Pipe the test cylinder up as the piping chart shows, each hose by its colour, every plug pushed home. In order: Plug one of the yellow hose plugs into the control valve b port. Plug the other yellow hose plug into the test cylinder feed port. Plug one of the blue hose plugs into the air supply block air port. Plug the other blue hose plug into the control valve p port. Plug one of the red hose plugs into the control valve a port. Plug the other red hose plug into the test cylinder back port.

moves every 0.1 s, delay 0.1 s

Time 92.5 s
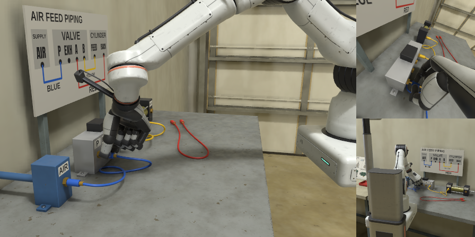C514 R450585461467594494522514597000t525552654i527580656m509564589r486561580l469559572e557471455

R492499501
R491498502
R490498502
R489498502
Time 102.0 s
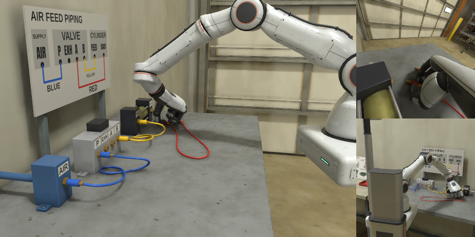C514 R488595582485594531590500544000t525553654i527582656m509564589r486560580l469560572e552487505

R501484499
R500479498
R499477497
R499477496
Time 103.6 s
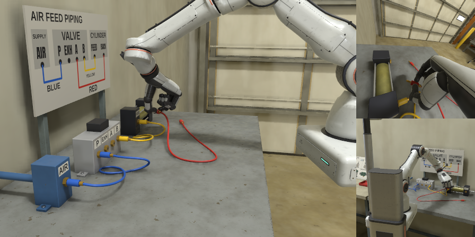C514 R479576549483596520578500563000t525553654i527582656m509564589r486560580l469560572e558471490

R493498436499486499500
R494498434502484498500
R496498435505482498500
R497497434507481498500
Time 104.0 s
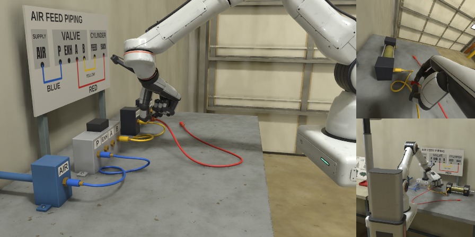C514 R476575521482597518561497579000t525553654i527582656m509564589r486560580l469560572e561465477

R496497435508481499500
R495505437509481499500
R493514443508482499500
R483522458505486499500
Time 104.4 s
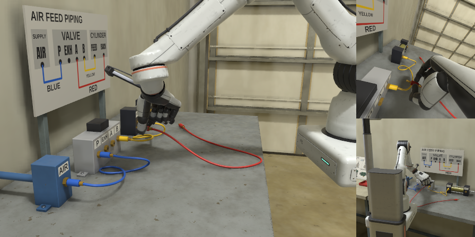C514 R473576492477594525535484592000t525553654i527582656m509564589r486560580l469560572e564462462

R475524477502491499500
R476517494500496500500
R482506503
R488500505t502513494i502487492r500501499
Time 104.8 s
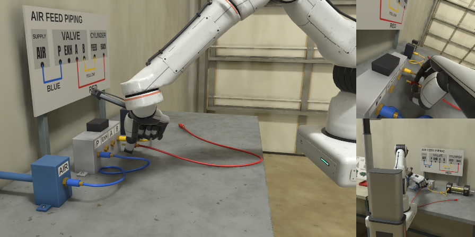C514 R464585483476593527524479595000t525553654i527582656m509564589r486560580l469560572e557471454

R493500504
R496500503
hold
hold
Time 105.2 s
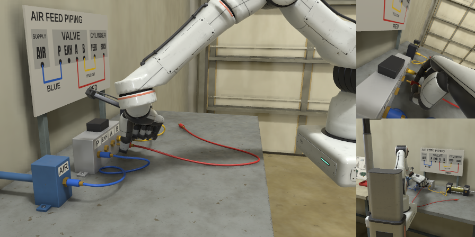C514 R461585484475593526524480595000t525553654i527581656m509564589r486561579l469560572e555474455

R500499501
hold
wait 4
R501499502
hold
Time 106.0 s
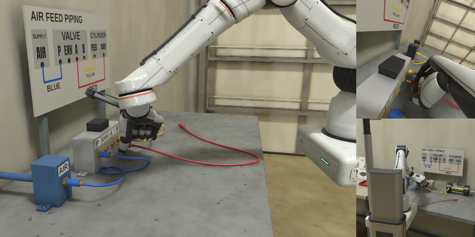C514 R460585484475593526524480595000t525553654i527581656m509564589r486561579l469560572e555474455

hold
hold
R500499501
R499499502
hold
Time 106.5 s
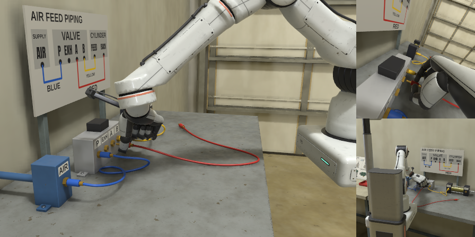C514 R460585484475593526524480595000t525553654i527581656m509564589r486561579l469560572e555474455

hold
R501499501
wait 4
R500499500
R498499500
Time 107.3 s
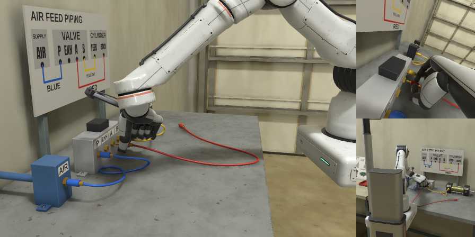C514 R460585485475593526524480595000t525553654i527581656m509564589r486561579l469560572e555474456

R498499501
R498499501
hold
R498498500
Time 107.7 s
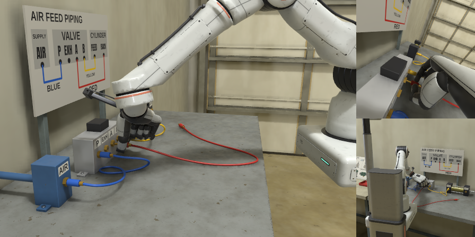C514 R459585485475593526525480595000t525553654i527582656m509564589r486561579l469560572e554475456

hold
hold
hold
R502499500
R505499500
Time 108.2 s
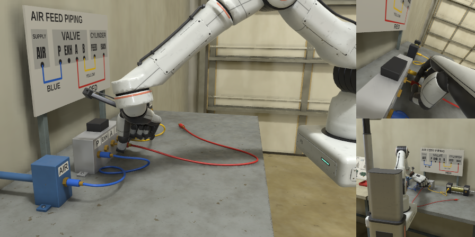C514 R459585485475593526525480595000t525553654i527581655m509564589r486561579l469560572e554475456

R506498499
hold
hold
R500499501
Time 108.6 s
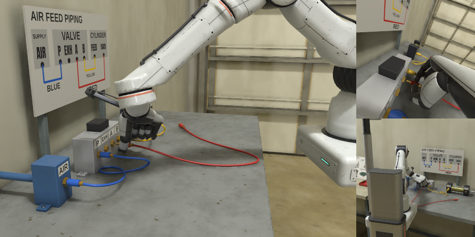C514 R460585484475593526524480595000t525553654i527581655m509564589r486561579l469560572e555474455

hold
hold
R501499500
hold
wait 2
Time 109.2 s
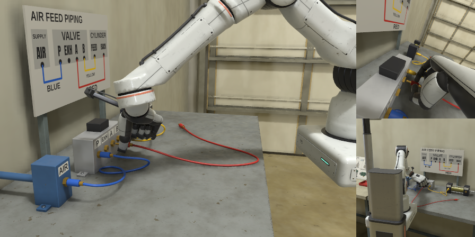C514 R460585484475593526524480595000t525553654i527581655m509564589r486561579l469560572e555474455

R500498501
hold
R499498501
R498499501
R498499502
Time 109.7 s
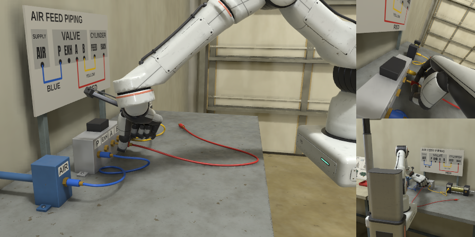C514 R459584484475593526524480595000t525553654i527581655m509564589r486561579l469560572e555474455

R498499501
hold
R499499500
hold
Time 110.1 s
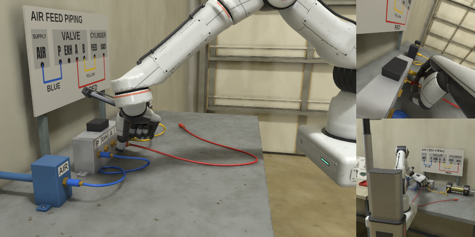C514 R458585484475593526524480595000t525552654i527581655m509564589r486561579l469560572e554475455

hold
hold
R500499501500499501500
R498500502501498502500
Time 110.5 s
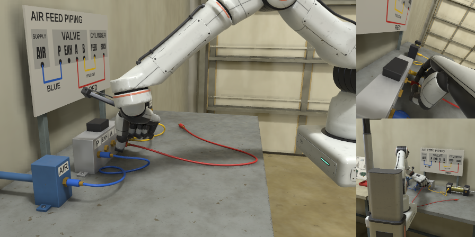C514 R458585484475593526524480595000t525553654i527581655m509564589r486561579l469560572e554475455

R497500503
R495499502500499501500
R493499502
R492499502
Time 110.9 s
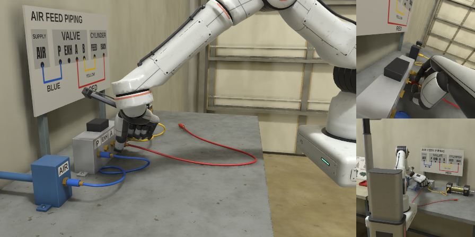C514 R456585485473593526523480595000t525553654i527581655m509564589r486561579l469560572e554475456

R491499502
R489499502t504513494i502487493
R488498502
R489498503
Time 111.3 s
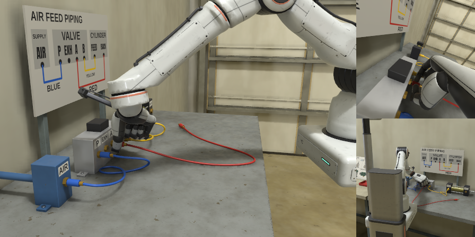C514 R454585485473593526523480595000t523553653i527582655m509564589r486561579l469560572e553477456

R491499502
R493498502t504514493i502487493
hold
hold
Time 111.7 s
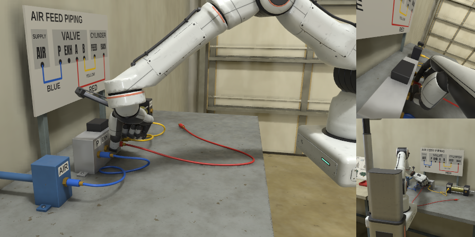C514 R452585486473593526523480595000t522553653i527582656m509564589r486561579l469560572e552478456

R495499503
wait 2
R497498502
R499498501t503510495i501490495
R499498501500500500500t501504498i500496498
R500499501t500499500i500501500
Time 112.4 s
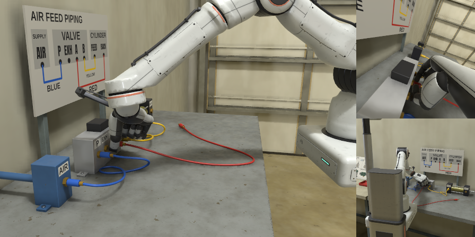C514 R452585486472592526523480595000t522553653i527582656m509564589r486561579l469560572e552478456

R500499501t500499500
Rt500498500i500502500
Rt501497500i500503500
Rt501493500i499506500m500499503r500499502l500499502
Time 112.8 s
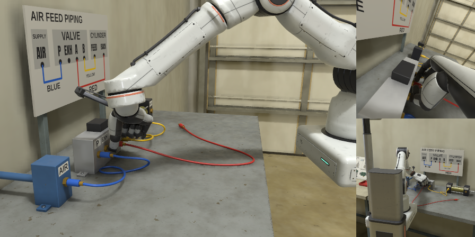C514 R452584486472592526523480595002t522551653i527584656m509564589r486561579l469560572e552478456

Rt502490501i499508501m500499508l500500504
Rt501493501i498506501m500499508r500497508l500498505
Rt501496501m500500509r500498506l501497508
Rm500499508
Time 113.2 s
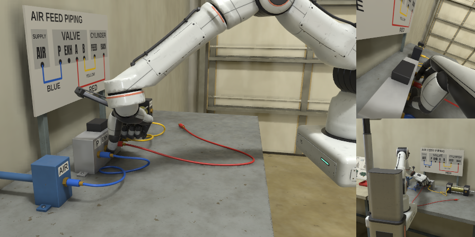C514 R452585486473592526523480595015t523542654i525592656m509563596r486559583l468559576e552478456

Rm500499507r500500503l500500504
Rm500500503r500500503l501500503
Rm500500502r500500503
R502496500r500500503
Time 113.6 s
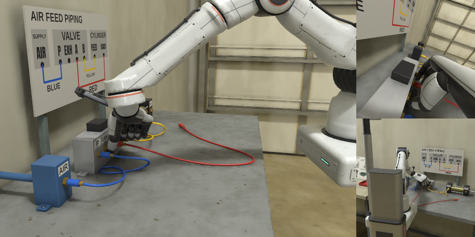C514 R452585486473592526523480595016t524540654i524593657m509562605r486558590l469556583e552478456

R507483499r500500503l500499501
R515469498
R529461498500501500500r500499502
R541463502500504500500t501502500i500498500
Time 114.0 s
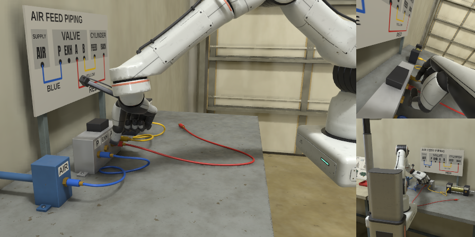C514 R456575485472592526523480595016t524540654i524593657m509562605r486558593l469555585e556472456

R542474520499510500500i500497499m500500499r499500500l501500499
R539486540497516500500i500498500m499500500r500501500l501500500
R533498552496520500500t500502499i500498499m499500499r500500499l501500499
R528503556497521500500t500501500i500500501m500500501r500500501l500500501
